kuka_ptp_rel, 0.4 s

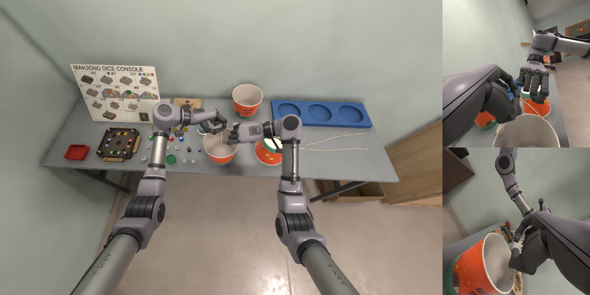R joints 32 -1 87 69 -98 -88, 571 -49 1002, 29 53 -80, -31 84 44, 5, tips 16 32 109, 22 60 109, 5 44 75, -11 40 66, -27 37 60. L joints 40 -1 57 -111 83 124, 593 -3 1048, -15 -60 -79, -45 75 -48, 0, tips 15 -41 109, 21 -49 109, 5 -45 63, -12 -43 56, -28 -40 51. Torso joints 502. Base. Head 0 62. Camera 224 0 1596, 47 0 -88, 0 -100 0

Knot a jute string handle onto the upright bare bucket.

R: PTP_REL {A1 -4.07, A2 -0.50, A3 5.12, A4 3.41, A5 6.64, A6 -1.56}
R: GRIP(5.3)
